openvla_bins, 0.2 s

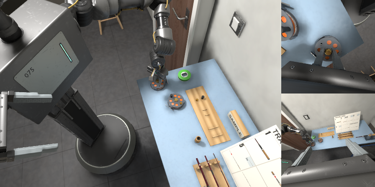R -199 61 412, 82 2 58, 32 81 -48, 110. L 102 -79 1129, 9 49 87, -79 -49 36, 27. Base. Camera 999, -9 -49 -87

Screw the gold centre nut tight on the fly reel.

128 128 128 128 128 128 255 128 128 128 121 89 59 63 128 128 128
